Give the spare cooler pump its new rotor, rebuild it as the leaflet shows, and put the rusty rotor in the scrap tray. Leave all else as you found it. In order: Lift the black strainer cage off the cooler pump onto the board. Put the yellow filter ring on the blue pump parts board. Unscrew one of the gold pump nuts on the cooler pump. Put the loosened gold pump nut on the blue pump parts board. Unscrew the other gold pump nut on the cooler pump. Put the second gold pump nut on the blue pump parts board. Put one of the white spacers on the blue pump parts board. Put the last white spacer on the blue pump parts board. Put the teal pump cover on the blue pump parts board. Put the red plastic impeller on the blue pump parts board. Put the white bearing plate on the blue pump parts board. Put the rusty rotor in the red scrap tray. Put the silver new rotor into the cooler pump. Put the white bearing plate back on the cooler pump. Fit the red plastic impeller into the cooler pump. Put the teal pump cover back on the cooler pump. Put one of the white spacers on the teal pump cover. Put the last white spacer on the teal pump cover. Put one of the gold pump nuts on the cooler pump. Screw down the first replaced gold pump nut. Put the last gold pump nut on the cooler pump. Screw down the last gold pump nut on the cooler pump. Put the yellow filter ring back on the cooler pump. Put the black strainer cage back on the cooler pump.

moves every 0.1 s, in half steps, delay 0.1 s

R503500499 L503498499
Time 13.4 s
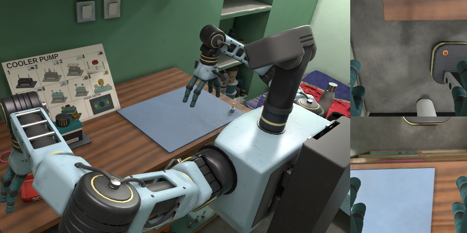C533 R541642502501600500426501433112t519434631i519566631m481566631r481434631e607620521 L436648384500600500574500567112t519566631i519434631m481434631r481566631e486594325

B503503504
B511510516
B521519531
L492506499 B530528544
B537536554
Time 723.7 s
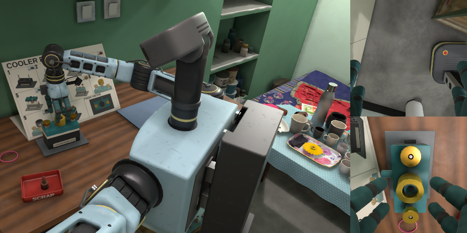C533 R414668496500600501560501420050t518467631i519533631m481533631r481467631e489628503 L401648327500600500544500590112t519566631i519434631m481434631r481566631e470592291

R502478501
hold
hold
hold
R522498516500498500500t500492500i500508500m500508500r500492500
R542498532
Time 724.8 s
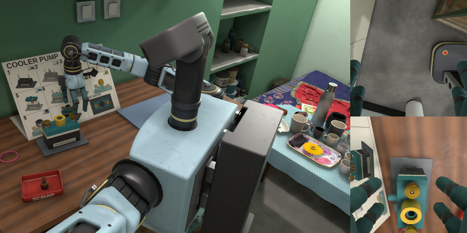C533 R428664508499600502562502422065t518460631i519541631m481541631r481459631e503628515 L401648327500600500544500590112t519566631i519434631m481434631r481566631e470592291

R630498605499494497500
R630500605
R630504607499496497500
R628506607
R628508607
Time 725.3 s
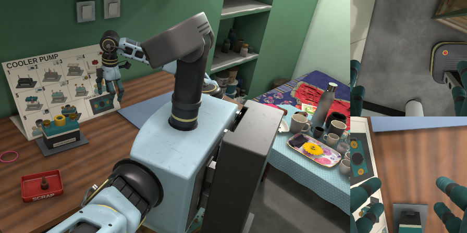C533 R456665531499600501565501424066t518459631i519541631m481541631r481459631e531628525 L401648327500600500544500590112t519566631i519434631m481434631r481566631e469592291

R628510607
R627510609
R628512607
R627514604
R627514604
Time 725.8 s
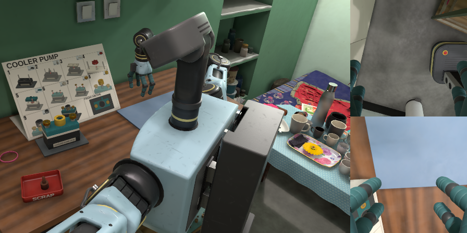C533 R485667555499600500565501424066t518459631i519541631m481541631r481459631e554624524 L401648327500600500544500590112t519566631i519434631m481434631r481566631e469592291

R625514603
R627514604503500499500
R623518603
R607538589
R584560568
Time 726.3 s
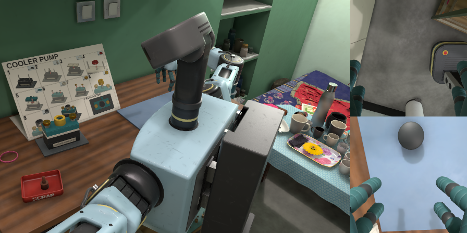C533 R513671578499600500565500424066t518459631i519541631m481541631r481459631e564620521 L401648327500600500544500590112t519566631i519434631m481434631r481566631e469592291

R553572542
R527566520
R509544505
hold
hold
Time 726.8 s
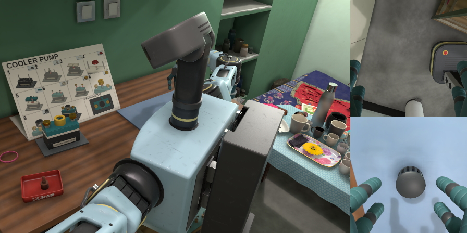C533 R525684587500600500565500424066t518459631i519541631m481541631r481459631e563622521 L401648327500600500544500590112t519566631i519434631m481434631r481566631e469592291

hold
hold
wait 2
R499498496
R498498495
hold
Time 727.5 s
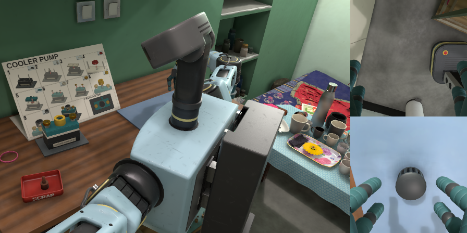C533 R524685587500600501565501424066t518459631i519541631m481541631r481459631e563622521 L401648327500600500544500590112t519566631i519434631m481434631r481566631e469592291

hold
hold
R501506496
R504514495
R505526493
R505534493
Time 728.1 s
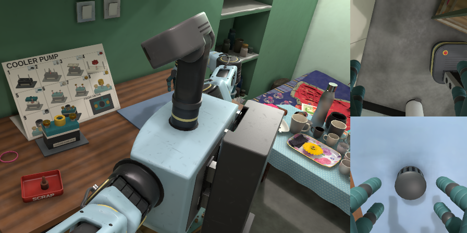C533 R524686587500600501565501424066t518459631i519541631m481541631r481459631e563622521 L401648327500600500544500590112t519566631i519434631m481434631r481566631e469592291

R504538495
R503540497
R503534499
R503526499
hold
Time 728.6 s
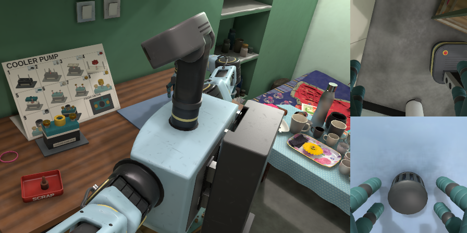C533 R525694586500600501565501424066t518459631i519541631m481541631r481459631e563623521 L401648327500600500544500590112t519566631i519434631m481434631r481566631e469592291

R501506498
hold
hold
hold
Rt500505500i500495500m500495500r500505500
hold
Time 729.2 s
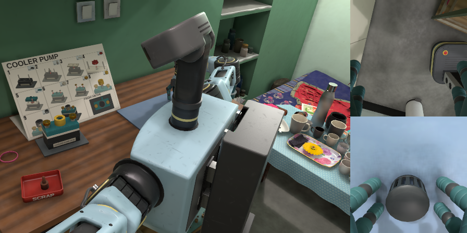C533 R525696586500600501565501424066t518460631i519541631m481541631r481459631e562624521 L401648327500600500544500590112t519566631i519434631m481434631r481566631e469592291

Rm500495500r500505500
Rt500505500i500495500m500495500r500505500
Rt500505500i500495500m500495500r500505500
Rt500505500i500495500m500495500r500505500
Rt500505500i500495500m500495500r500505500
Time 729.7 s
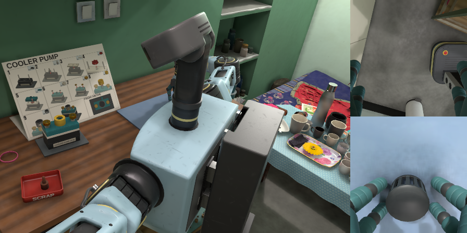C533 R525696586500600501565501424050t518468631i519534631m481534631r481466631e562624521 L401648327500600500544500590112t519566631i519434631m481434631r481566631e469592291

Rt500505500i500495500m500495500r500505500
Rt500505500i500495500m500495500r500505500
Rt500506500i500495500m500495500r500505500
Rt500506500i500495500m500495500r500505500
Rt500506500i500495500m500495500r500505500
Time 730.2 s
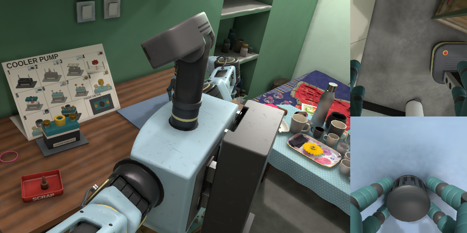C533 R525696586500600501565501424036t518475631i519527631m481527631r481473631e562624521 L401648327500600500544500590112t519566631i519434631m481434631r481566631e469592291

Rt500501500i500494500m500500501r500505500
Ri500499500m500501500r500502500
Rt500508497i500490497m500489497r500510497
Rt500515495i500480493m500479493r500519493
Rt500519493i500473489m500472489r500526489
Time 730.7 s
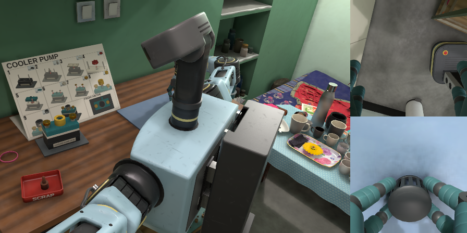C533 R525696586500600501565501424030t518478631i519525631m481525631r481477631e562624521 L401648327500600500544500590112t519566631i519434631m481434631r481566631e469592291

Rr500525490
hold
Rm500475491
Rr500523491
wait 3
R503478499
R501454496
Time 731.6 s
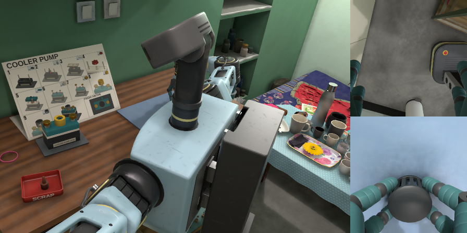C533 R525696586500600501565501424028t519480630i519524631m481524630r481478630e562624521 L401648327500600500544500590112t519566631i519434631m481434631r481566631e469592291

R494424492
R483406481
R455408461
R426420438500502500500
R405440420
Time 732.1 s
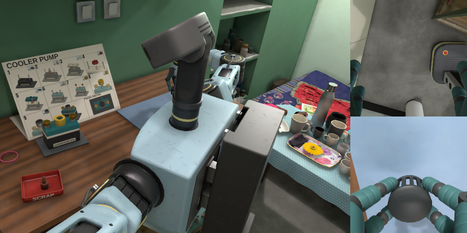C533 R520679582500600502565501424028t519480630i519524631m481524630r481478630e566620520 L401648327500600500544500590112t519566631i519434631m481434631r481566631e469592291

R393456411498504499500
R388466408
R387468407
R387470405497502501500
R387470405499504502500e437518516 Le500500500
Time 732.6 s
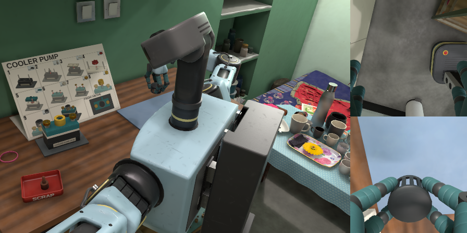C533 R496670563500600502564501423028t519480630i519523631m481523630r481478630e561622522 L401648327500600500544500590112t519566631i519434631m481434631r481566631e469592291

R387470405e427516514
R389470406e419514514
R389474406497502501500
R389476406
R387478405
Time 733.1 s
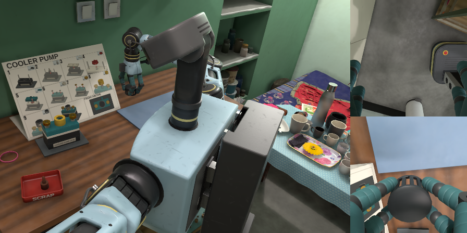C533 R470664542500600501562501421028t519480630i519523631m481523630r481479630e545626525 L401648327500600500544500590112t519566631i519434631m481434631r481566631e469592291

R389484406499502502500
R389490406
R392494404e390492474
R392496404e391484466
R392498404
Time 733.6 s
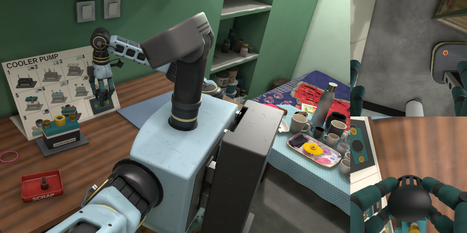C533 R444661521500600501561501421028t519480630i519523631m481523630r481479630e520628523 L401648327500600500544500590112t519566631i519434631m481434631r481566631e469592291

R392500403
R394502403
R400504410
R411510422
R439524444
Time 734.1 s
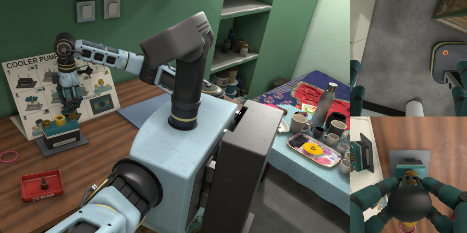C533 R422661502500600501561500421028t519480630i519523631m481523630r481479630e496625510 L401648327500600500544500590112t519566631i519434631m481434631r481566631e469592291

R466536471
R490532492t499516494i501474489m501476490r501523491
hold
hold
Ri501474490m501476491r501523491
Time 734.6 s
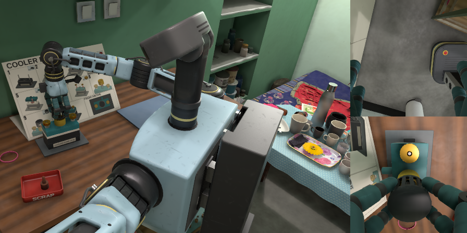C533 R414667495500600501561501421028t519480630i519523631m481523630r481479630e488626503 L401648327500600500544500590112t519566631i519434631m481434631r481566631e470592291

Ri501474490m501476491r501523491
Ri501474490m501476491r501523491
Ri501474490m501476491r501523491
Ri501474490m501476491r501523491
R505498504i501474490m501476491r501523491
Rt499516495i501474490m501476491r501523491
Ri501474490m501476491r501523491
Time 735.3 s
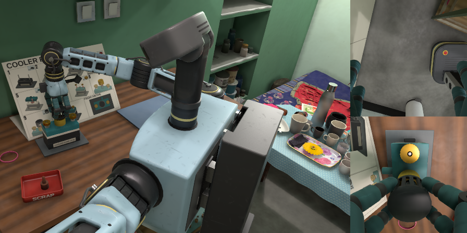C533 R414667495499600501561501421028t519480630i519523631m481523630r481479630e489626503 L401648327500600500544500590112t519566631i519434631m481434631r481566631e470592291

Ri501474490m501476491r501523491
Ri502474489m502476490r502523491
Ri502474489m502476490r502523491
R503502499i502474489m502476490r502523491
R503504497i502474489m502476490r502523491
R503506497i502474489m502476490r502523491
R503506499i502474489m502476490r502523491
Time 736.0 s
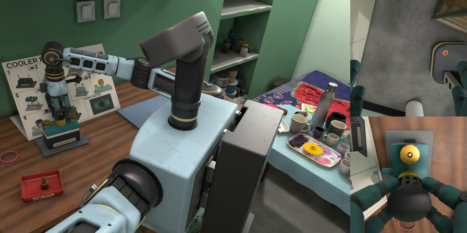C533 R414667495499600501561501421028t519479631i519523631m481523630r481479630e489626504 L401648327500600500544500590112t519566631i519434631m481434631r481566631e470592291

Ri502474489m502476490r502523491
R502504501i502474489m502476490r502523491
R502506501i502474489m502476490r502523491
Ri502474489m502476490r502523491
R504504501i502474489m502476490r502523491
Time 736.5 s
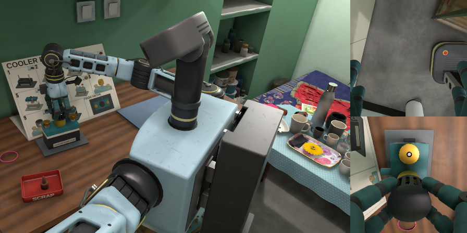C533 R414669495499600501561501421028t519479631i519523631m481523630r481479630e489627504 L401648327500600500544500590112t519566631i519434631m481434631r481566631e470592291

R504504501i502474489m502476490r502523491
R504506501i502474489m502476490r502523491
R504506501i502474489m502476490r502523491
R504506499i502474489m502476490r502523491
R504508499i502474489m502476490r502523491
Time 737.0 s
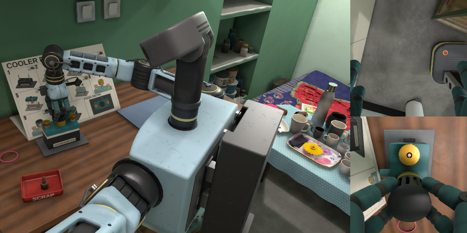C533 R414670495499600501561501421028t519479631i519523631m481523630r481479630e489627504 L401648327500600500544500590112t519566631i519434631m481434631r481566631e470592291

R503508499i502474489m502476490r502523491
R502510501i502474489m502476490r502523491
R502498501i502474489m502476490r502523491
Ri502474489m502476490r502523491
Ri502474489m502476490r502523491
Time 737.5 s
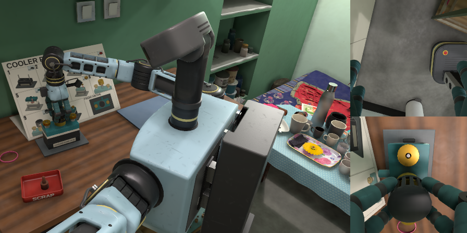C533 R414671495499600501561502421028t519479631i519523631m481523630r481479630e489628504 L401648327500600500544500590112t519566631i519434631m481434631r481566631e469592291

Ri502474489m502476490r502523491
Ri502474489m502476490r502523491
Ri502474489m502476491r502523491
Ri502474489m502476491r502523491
R503500503i502474489m502476490r502523491
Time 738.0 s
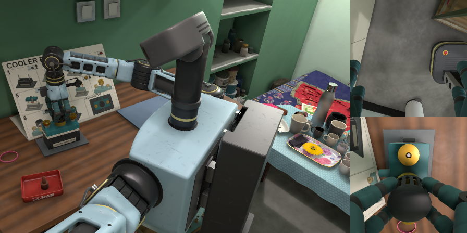C533 R414671495499600501561501421028t519479631i519523631m481523630r481479630e489628504 L401648327500600500544500590112t519566631i519434631m481434631r481566631e470592291

Ri502474489m502476490r502523491
Ri502474489m502476490r502523491
R504502501i502474489m502476491r502523491
R504504501i502474489m502476491r502523491
R504506501i502474489m503476490r503523491
R502504501i503474489m503476490r503523491
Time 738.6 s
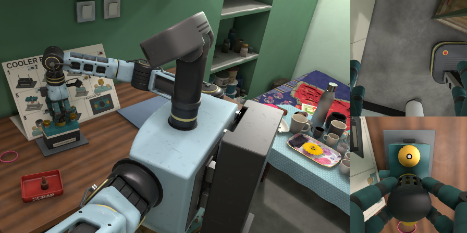C533 R414671495499600501561501421028t519479631i519523631m481523630r481479630e489628504 L401648327500600500544500590112t519566631i519434631m481434631r481566631e470592291

R502504501i503474489m503476490r503523491
R502504501i503474489m503476491r503523491
R504504501i503474489m503476491r503523491
R504504501i503474489m503476490r503523491
R504506499i503474489m503476490r503523491
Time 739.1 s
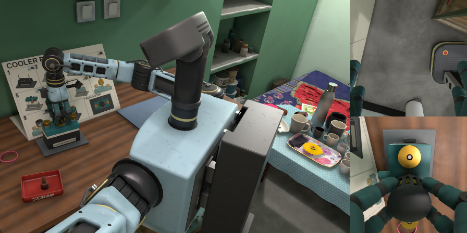C533 R414672495499600501561501421028t519479631i519523631m481523630r481479630e489628504 L401648327500600500544500590112t519566631i519434631m481434631r481566631e470592291

R503506499i503474489m503476490r503523491
R502506501i503474489m503476491r503523491
R504504501i503474489m503476491r503523491
R504504501i503474489m503476490r503523491
R504504501i503474489m503476490r503523491
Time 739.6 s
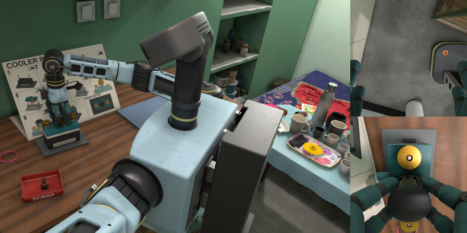C533 R414674495499600501561501421028t519479631i519523631m481523630r481479630e489629504 L401648327500600500544500590112t519566631i519434631m481434631r481566631e470592291

R504504501i503474489m503476490r503523491
R504504501i503474489m503477491r503523491
R504504501i503474489m503477491r503523491
R502504501i503474489m503476490r503523491
R502506501i503474489m503476490r503523491
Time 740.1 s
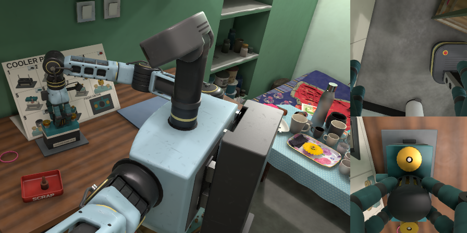C533 R414675495499600501561501421028t519479631i519523631m481523630r481479630e490629504 L401648327500600500544500590112t519566631i519434631m481434631r481566631e470592291

Ri503474489m503476490r503523491
R504504499i503474489m503477491r503523491
Ri503474489m503477491r503523491
Ri503474489m503477491r503523491
R502502501i503474489m503477491r503523491
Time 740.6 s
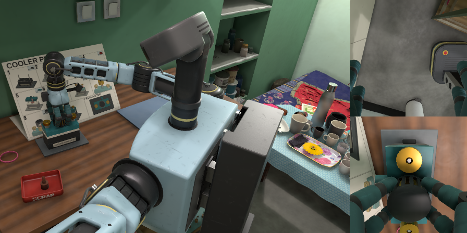C533 R414676495499600501561501421028t519479631i519523630m481522630r481478630e490630504 L401648327500600500544500590112t519566631i519434631m481434631r481566631e470592291

Ri503474490m503477491r503523491
Ri503474489m503477491r503523491
Ri503474489m503477491r503523491
Ri503474489m503477491r503523491
R502500501i503474489m503477491r503523491
R502498501i503474489m503477491r503523491
Ri503474489m503477491r503523491
R502498501500500500500i503474489m503477491r503523491
Ri503474489m503477491r504523491
Ri503474489m504477491r504523491
Ri504474489m504477491r504523491
Ri504474489m504477491r504523491
Ri504474489m504477491r504523491
Ri504474489m504477491r504523491
Ri504474489m504477491r504523491
Ri504474489m504477491r504523491
Ri504474489m504477491r504523491
Ri504474489m504477491r504523491
Ri504474489m504477491r504523491
R502496501i504474489m504477491r504523491
Ri504474489m504477491r504523491
Ri504474489m504477491r504523491
Ri504474489m504477491r504523491
Ri504474489m504477491r504523491
Ri504474489m504477491r504523491
Ri504474489m504477491r504523491
Ri504474489m504477491r504523491
Ri504474489m504477491r504523491
Ri504474489m504477491r504523491
Ri504474489m504477491r504523491
Ri504474489m504477491r504523491
Ri504474489m504477491r504523491
Rt499512496i503480493m503482494r503518494
Rt500504499i501493498m501494498r501506498
R502498501t500499500i500501500m500501500r500499500
Rt500497500i500503500m500503500r500497500
Rt500495500i500504500m500504500r500495500
R504494499t500481500i500517500m500517500r500482500
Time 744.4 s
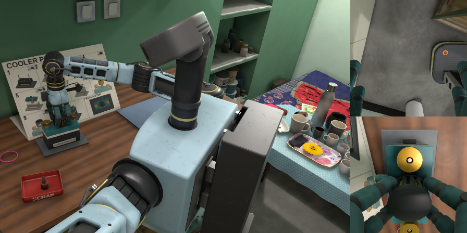C533 R414676495500600501561501421032t519478631i519526631m481525630r481477631e489630504 L401648327500600500544500590112t519566631i519434631m481434631r481566631e470592291

R504484499t499477499i500521499m500522500r500481500
R504470501t499484500i500514500m500515500r500487500
R504456501t500496500i500504500m500505500
R502442501m500499500
R502438501
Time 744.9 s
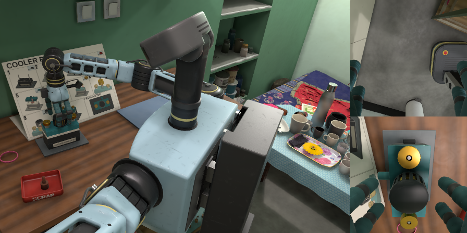C533 R414671495500600501561501421071t518456631i519543631m481543631r481459631e489628504 L401648327500600500544500590112t519566631i519434631m481434631r481566631e470592291

R502456501t500501500
R504478501
R504492501
hold
hold
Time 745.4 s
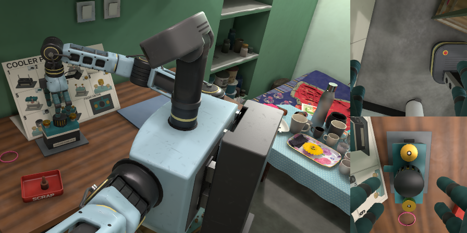C533 R414663495500600501561501421067t519459631i519542631m481542631r481459631e488624503 L401648327500600500544500590112t519566631i519434631m481434631r481566631e470592291

R518494504500502500500t500494500i500506500m500505500r500494500
R535488508500504500500t500482500i500517500m500517500r500482500
R560482517500508500500t500477500i500524500m500524500r500475500e546496544
R579476522500510500500t500482500r500480500e563486556 Le497502501
R598474524498512499500e581476565
